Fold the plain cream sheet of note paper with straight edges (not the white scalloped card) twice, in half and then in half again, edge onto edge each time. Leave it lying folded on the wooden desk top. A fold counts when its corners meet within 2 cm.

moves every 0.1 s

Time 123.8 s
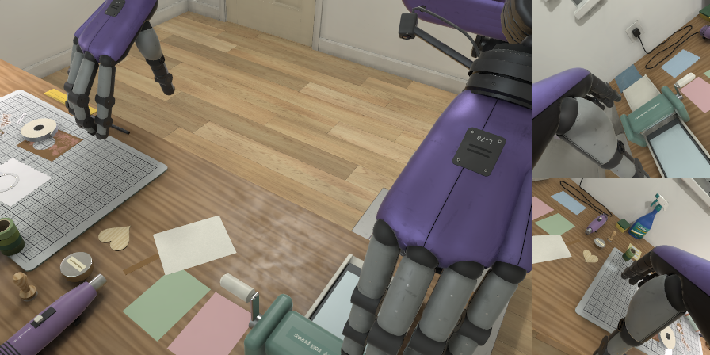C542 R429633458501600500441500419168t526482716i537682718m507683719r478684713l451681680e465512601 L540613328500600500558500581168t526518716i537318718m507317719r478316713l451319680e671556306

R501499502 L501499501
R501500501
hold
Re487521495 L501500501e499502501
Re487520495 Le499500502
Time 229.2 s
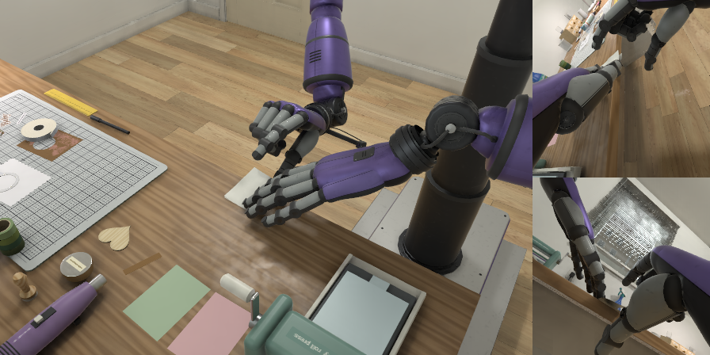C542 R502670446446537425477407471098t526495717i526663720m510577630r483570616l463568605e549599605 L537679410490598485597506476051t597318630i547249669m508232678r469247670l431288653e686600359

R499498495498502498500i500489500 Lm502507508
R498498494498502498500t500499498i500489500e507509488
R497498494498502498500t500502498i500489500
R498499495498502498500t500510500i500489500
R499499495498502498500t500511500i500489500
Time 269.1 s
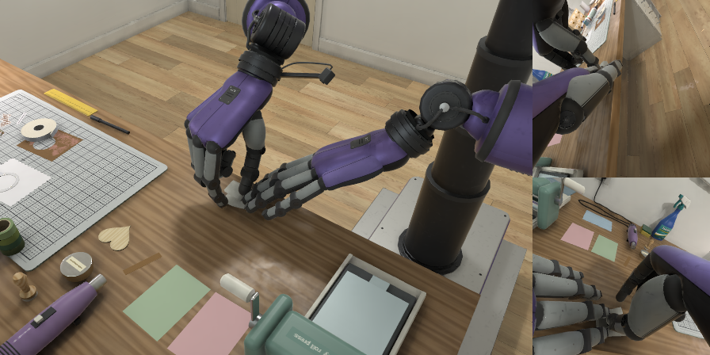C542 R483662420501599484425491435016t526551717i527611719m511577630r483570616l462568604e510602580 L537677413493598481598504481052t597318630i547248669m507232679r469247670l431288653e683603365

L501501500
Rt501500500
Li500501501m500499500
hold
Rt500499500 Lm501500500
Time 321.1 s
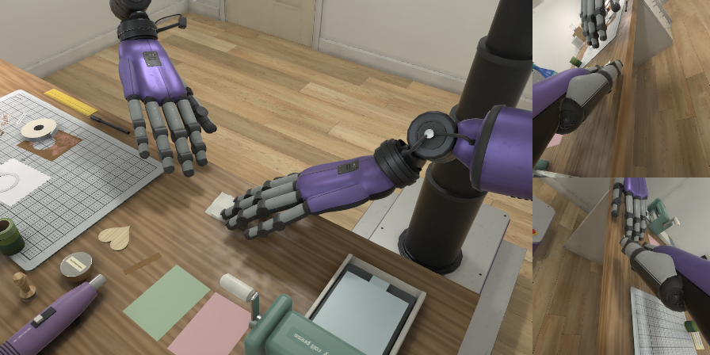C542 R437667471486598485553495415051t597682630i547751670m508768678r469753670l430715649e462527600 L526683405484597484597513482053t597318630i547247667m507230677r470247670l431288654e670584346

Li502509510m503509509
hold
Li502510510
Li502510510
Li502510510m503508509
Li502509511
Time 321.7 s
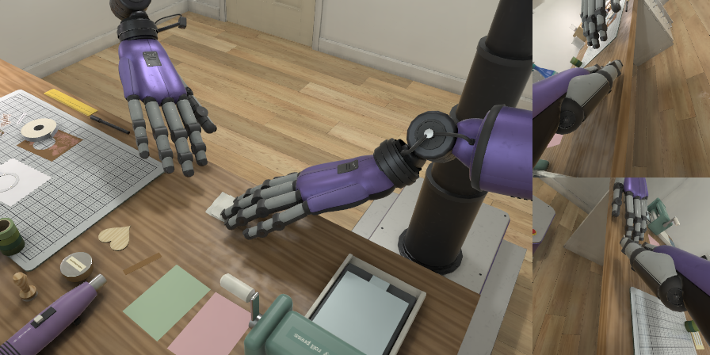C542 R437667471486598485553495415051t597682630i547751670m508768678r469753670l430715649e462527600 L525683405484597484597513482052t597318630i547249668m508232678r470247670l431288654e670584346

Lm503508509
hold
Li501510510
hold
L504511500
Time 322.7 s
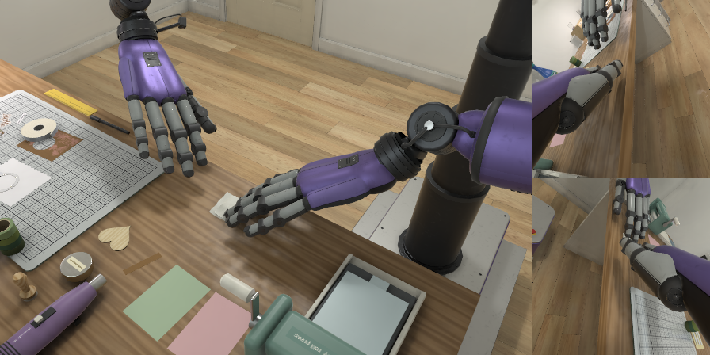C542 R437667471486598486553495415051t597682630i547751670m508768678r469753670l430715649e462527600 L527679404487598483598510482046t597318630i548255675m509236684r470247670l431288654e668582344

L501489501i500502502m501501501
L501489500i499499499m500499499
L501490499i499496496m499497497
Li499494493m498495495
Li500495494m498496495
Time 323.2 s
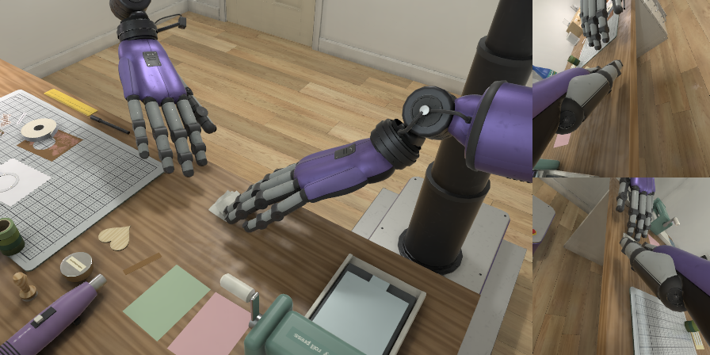C542 R437667471486598485553495415051t597682630i547751670m508768678r469753670l430715649e462527600 L527675404492598482598505482049t597318630i547252673m509234682r470247670l431288654e664577342

Lm499497497
L501499501i500498498
hold
hold
L501499501
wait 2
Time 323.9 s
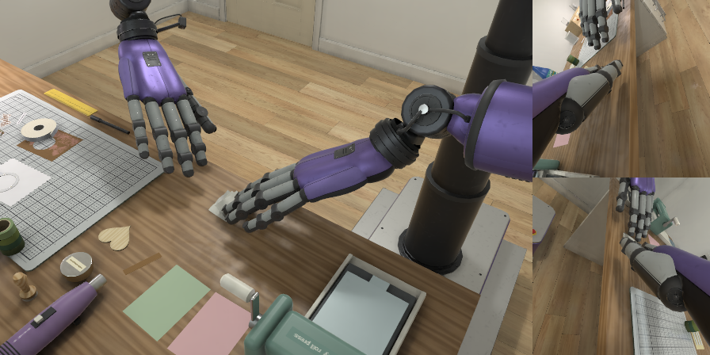C542 R437667471486598485553495415051t597682630i547751670m508768678r469753670l430715649e462527600 L527675404493598481598504482052t597318630i547249669m508231679r470247670l431288654e664577342

R505499499 L503497500
R510499495500501500500 L505496499
R514498492 L506496498
R515497491500501500500 L506498497
R516497491499501500500 L506499496
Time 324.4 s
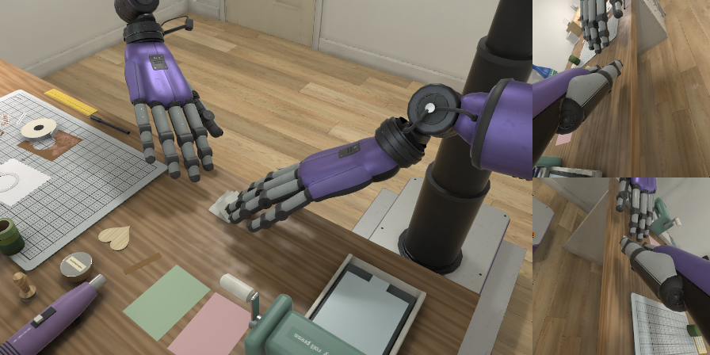C542 R442667467486598487552496414051t597682630i547751669m508768678r469753670l430715649e461528599 L529673403492598481598504482052t597318630i547249669m508231679r470247670l431288654e666577341

R517498491499501500500 L506499496
R518498490 L507500495500501500500
R517498489499501500500 L508500494500502500500e502491491
R517499489 L508500493
R517499489498501500500 L507499493500502500500
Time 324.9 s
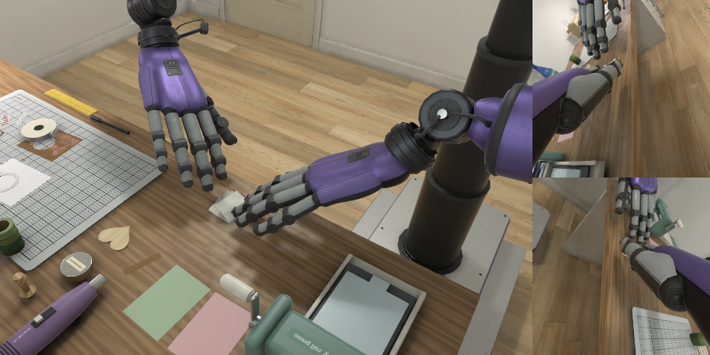C542 R451667461485598488549497413051t597682630i547751669m508768678r469753670l430715649e461530598 L532673399491598481598505480052t597318630i547249669m508231679r470247670l431288654e670575337

R517501490498501500500 L507500494500503499500
R515502491 L507500493500502499500
R513503493499501499500 L506501493500502500500
R510504495 L506501494500502500500
R507505497 L505501495500502500500
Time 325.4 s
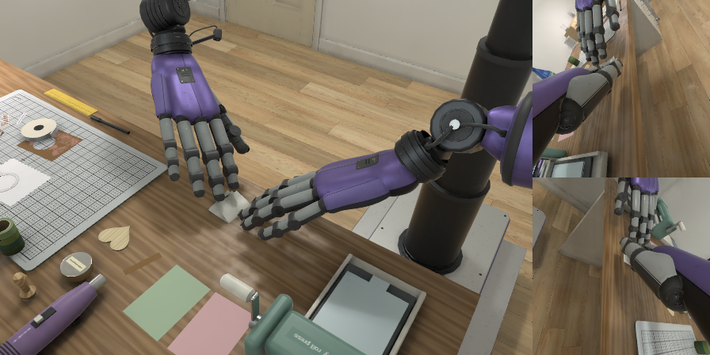C542 R458669456485598488547497412051t597682630i547751669m508768678r469753670l430715649e461535596 L536674395490598482597505475052t597318630i547249669m508231679r470247670l431288654e673572334

R504506500 L504500495501502500500
R501506502
R500506502 L501500499
R499506502
R499507503
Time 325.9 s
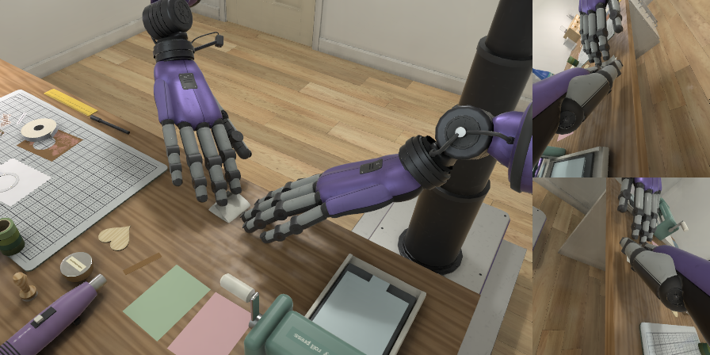C542 R458673456486598487548496412051t597682630i547751669m508768678r469753670l430715649e462538596 L536674394490598483596505473052t597318630i547249669m508231679r470247670l431288654e675571332

R498506503
R498506503
R499506503
R500507502
R499507502
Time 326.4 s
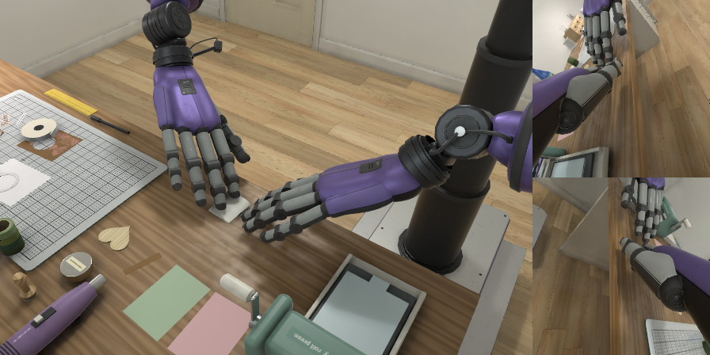C542 R458677457486598487548495412051t597682630i547751669m508768678r469753670l430715649e464541595 L536674394490598483596505473052t597318630i547249669m508231679r470247670l431288654e674571332

R499506502
R499505502
R500505502
R500505502m500500501
R499505502m500499502e500513490
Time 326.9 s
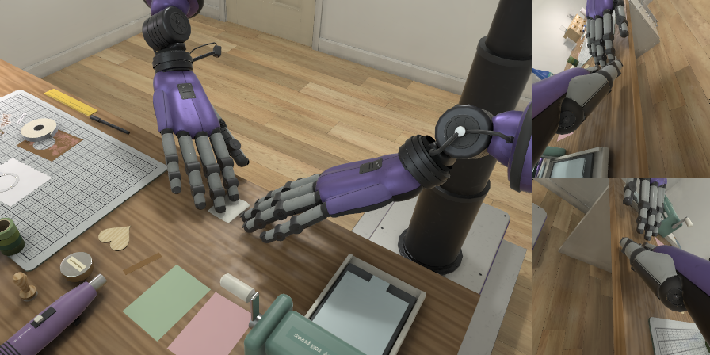C542 R457680457486598486548494412052t597682630i547752668m508770677r469753670l430715649e465544595 L536674394490598483596505473052t597318630i547249669m508231679r470247670l431288654e674571332

R499505502
R499506503m500498503
R499506503i500498503m500497504
R499506503
Ri500497504m499495505
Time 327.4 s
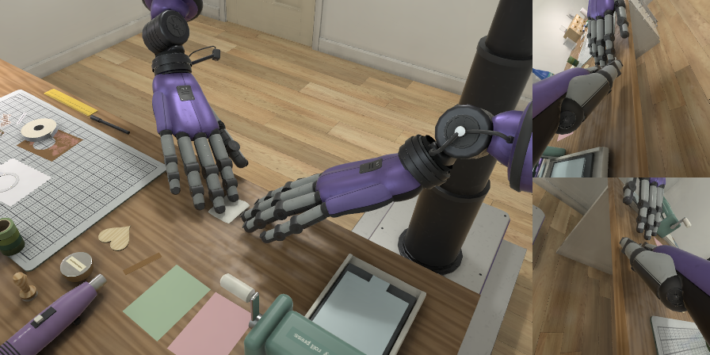C542 R457681456487598484548492413054t597682630i547753667m508771676r469753670l430715649e465545595 L536674394490598483596505473052t597318630i547249669m508231679r470247670l431288654e674571332

Ri500496505m499495506
Ri500496505m500495506
Ri500495505m500495506
Ri500495505m500495506
Rm500494506 L500501499
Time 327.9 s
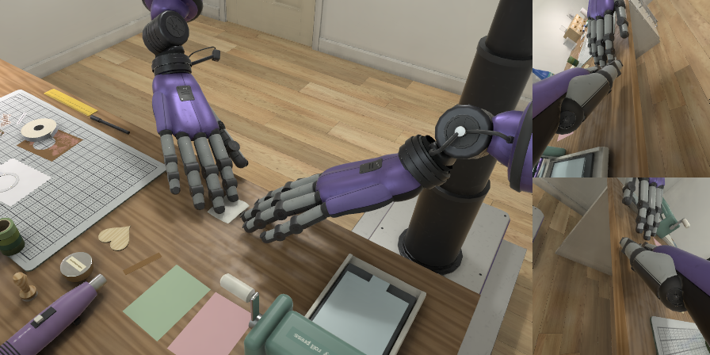C542 R457681456487598483548491413052t597682630i547752668m508770677r469753670l430715649e465545595 L536674394490598483596505473052t597318630i547249669m508231679r470247670l431288654e674571332

Ri500496505 L498503498500501500500
Ri500496505 L497504498500502500500
Rm500495506 L496503498500502500500
L495504498
L495504498500501500500
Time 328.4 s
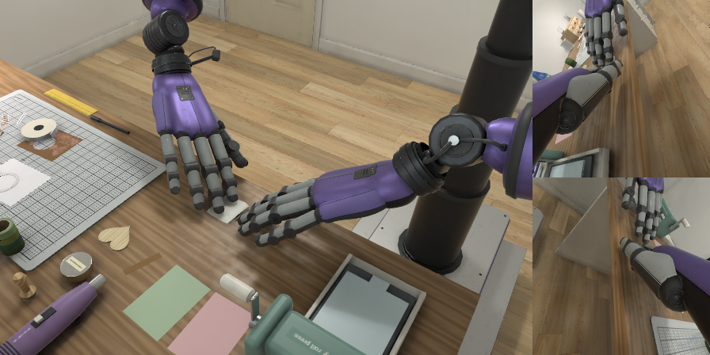C542 R457681456487598483548491413052t597682630i547751669m507769678r469753670l430715649e465545596 L534676392490598483595505471052t597318630i547249669m508231679r470247670l431288654e672570332

Ri500495505 L495504500500501500500
L494503500500501501500
L495503502
Ri500496505 L496502503
L496502504
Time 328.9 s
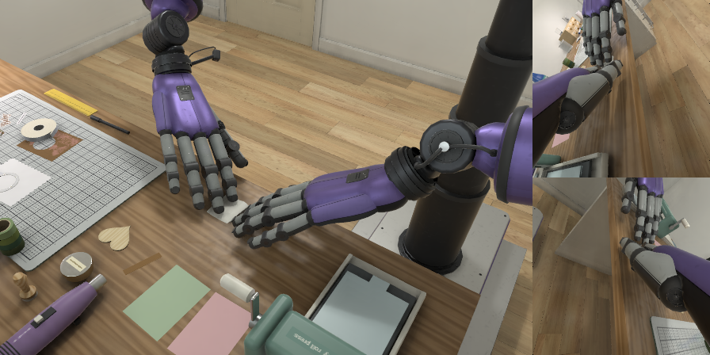C542 R457681456487598483548491413051t597682630i547751669m508768678r469753670l430715649e465545596 L531678392489598483595505469052t597318630i547249669m508231679r470247670l431288654e670570333

L495502504e488496502
L495501505
L496500504
hold
Rm500495505
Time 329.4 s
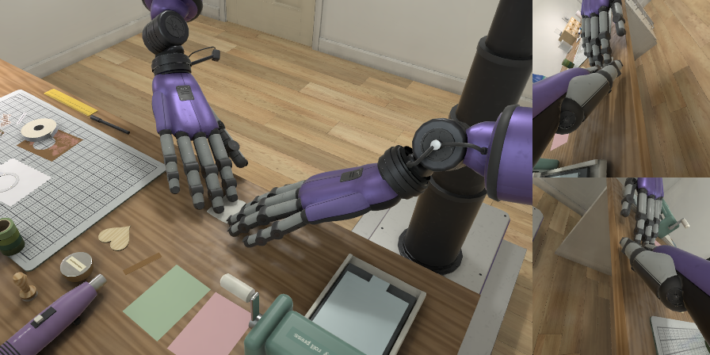C542 R457681456487598483548491413051t597682630i547751669m507768678r469753670l430715649e465545596 L529679394489598483595505469052t597318630i547249669m508231679r470247670l431288654e667570335

L501499501
hold
hold
L500500501500501500500
Rm501496505 L499500501
L498499501500501500500
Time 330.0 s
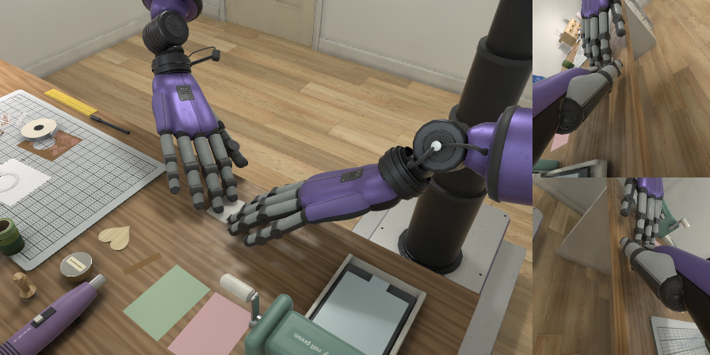C542 R457681456487598483548491413051t597682630i547751670m507768679r469753670l430715649e465545596 L528679394489598483595505469052t597318630i547249669m508231679r470247670l431288654e667570334

L499499501
L499499500500501500500
hold
L500499500500501500500
hold
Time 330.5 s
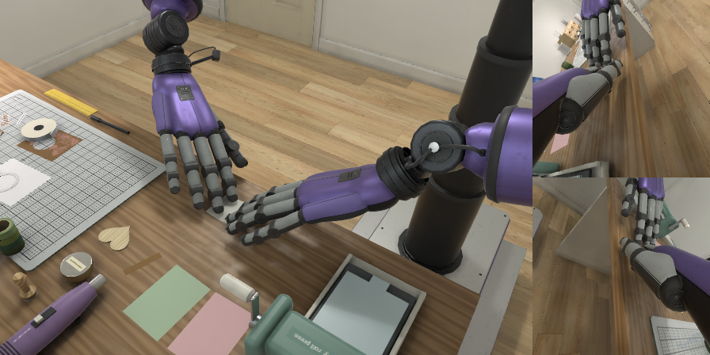C542 R456681456487598482548491413051t597682630i547751669m508768679r469753670l430715649e465545596 L528679394489598483594505467052t597318630i547249669m508231679r470247670l431288654e666568334

Rm501496504
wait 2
L501501501
Rm501497504 L501503500499500500500
L501503500
L501503501
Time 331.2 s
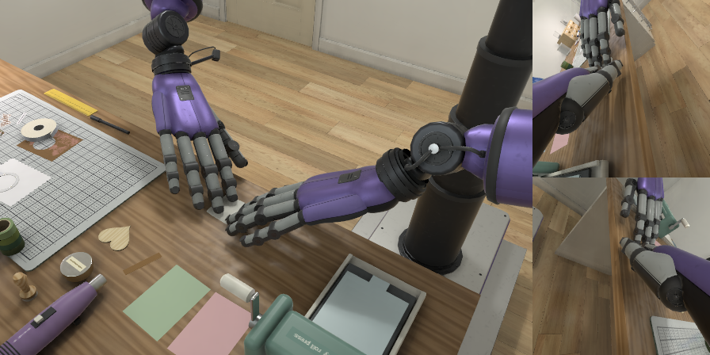C542 R457681456487598483547491412051t597682630i547751669m508768679r469753670l430715649e465545596 L527679393488598483594505467052t597318630i547249669m508231678r470247670l431289654e666569334

Lm500499498
hold
L500501502m500500499
Li500501501m500501501
L500500503
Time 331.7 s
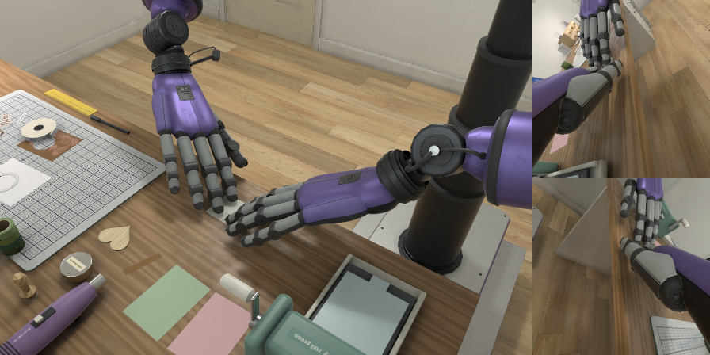C542 R456681456487598483547491412052t597682630i547751669m508768679r469753670l430715649e465545596 L527680393488598483594506467052t597318630i547248669m508231677r470247670l431289654e666570335

Li500501501m500501502
L500500502
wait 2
L501500501
L502499500500501498500
L503499499
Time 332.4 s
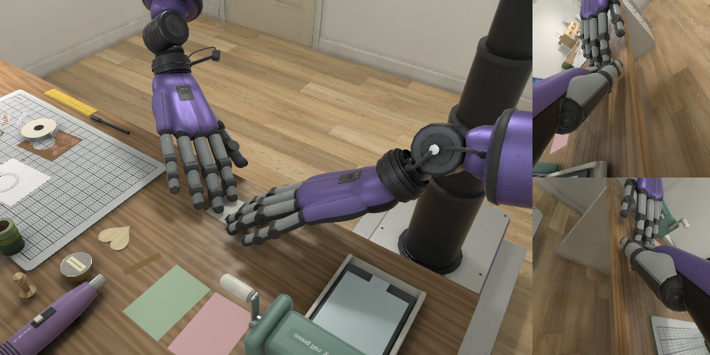C542 R456681456487598483547491412052t597682630i547751669m508768679r469753670l430715649e465545596 L527679394488598483594506467052t597318630i547249670m507231678r470247670l431289654e666569334

L503500498m501501500
L504501499
hold
L502500500
Lm500501502
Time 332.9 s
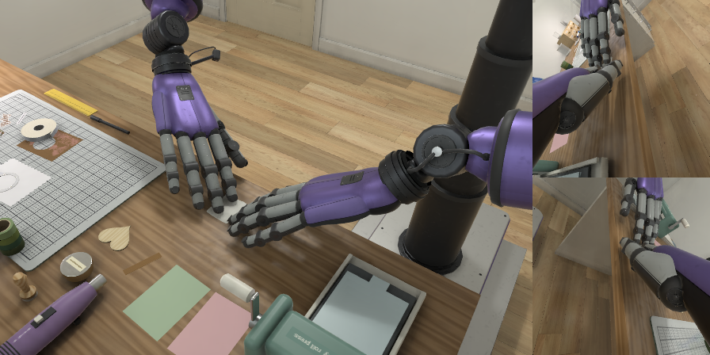C542 R456681456487598483547491412052t597682630i547751669m508768679r469753670l430715649e465545596 L528679393488598483594506466051t597318630i547249669m508232678r470247670l431289654e667569334

hold
Lm500501501
Rm500496503 L501501501
L500501502
L500501503500499500500m500500501
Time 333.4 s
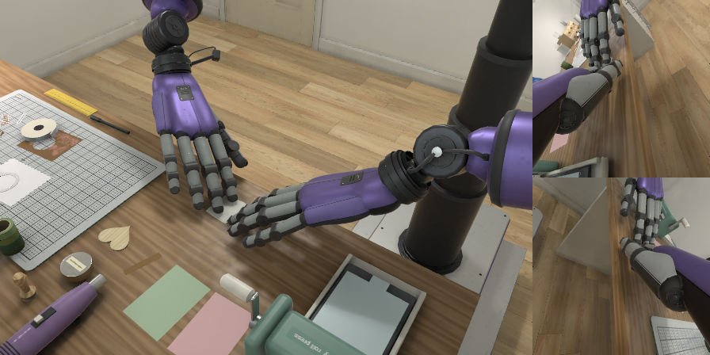C542 R457681456487598483547491412051t597682630i547751669m507768678r469753670l430715649e465545596 L528679393488598484594506466051t597318630i547249669m508232678r470247670l431289654e667569334

L499501503m500501502
L499501503m500500501
Rm501498504 L499500503
L499500503
Lm500500499
